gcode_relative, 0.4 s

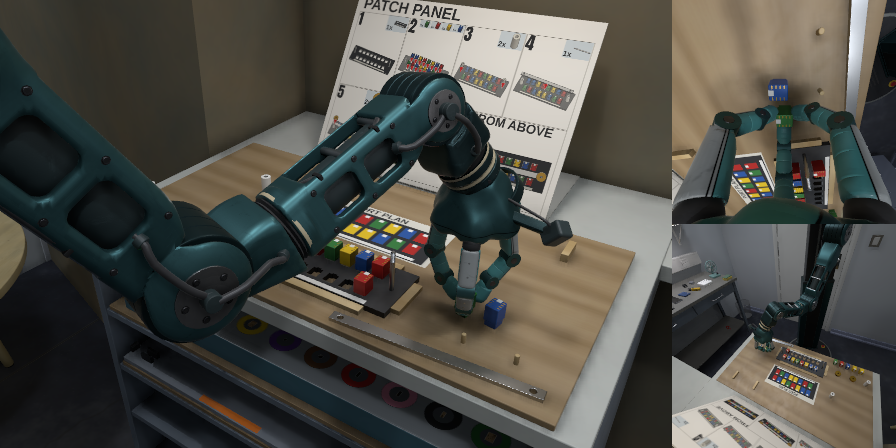R 402 -378 36, 0 -1 -100, -37 93 -1, 15, tips 0 -17 152, 16 9 151, -11 6 150. Base. Camera -178 -289 464, 86 9 -51, 10 -99 0

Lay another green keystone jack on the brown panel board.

G91 G1 X0.0 Y0.0 Z0.0 A0.0 B0.0 C0.0 S18.7
M100 (thumb) 0.0 -14.0 6.0
M100 (index) 14.8 12.4 8.2
M100 (middle) -10.3 7.2 4.4
